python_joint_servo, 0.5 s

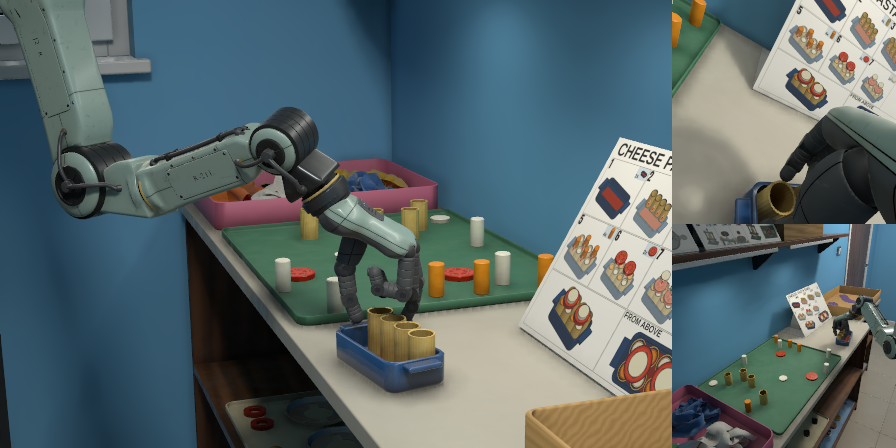R joints 76 9 101 17 -78 -27, 286 -494 62, 0 2 -100, 68 -73 -2, 28, tips 20 24 149, 20 89 150, 8 53 89, -13 49 79. Torso joints 755. Base. Camera -686 -1455 501, 66 71 -23, 73 -68 -2
arm.servo_j([1.319, 0.160, 1.755, 0.302, -1.360, -0.477])
arm.gripper.move(0.028)
arm.move_thumb(0.020, 0.024, 0.149)
arm.move_index(0.020, 0.089, 0.150)
arm.move_middle(0.008, 0.053, 0.089)
arm.move_ring(-0.013, 0.049, 0.079)
torso.move(0.755)
base.move(0.000, 0.000, 0.000)

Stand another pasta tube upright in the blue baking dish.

arm.servo_j([1.297, 0.170, 1.863, 0.289, -1.467, -0.430])
arm.move_middle(0.007, 0.053, 0.089)
arm.move_ring(-0.014, 0.049, 0.078)
